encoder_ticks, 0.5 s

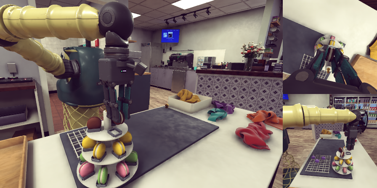R joints 117 40 62 72 112 87 29, 900 -349 1035, 1 0 -100, -5 -100 0, 21. Torso joints 555. Camera 1191 -568 1180, -66 71 -24, 73 68 2
3376,2501,2753,2864,3322,3036,2380,21,555

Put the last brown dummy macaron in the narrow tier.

3373,2518,2748,2885,3317,3027,2377,0,555
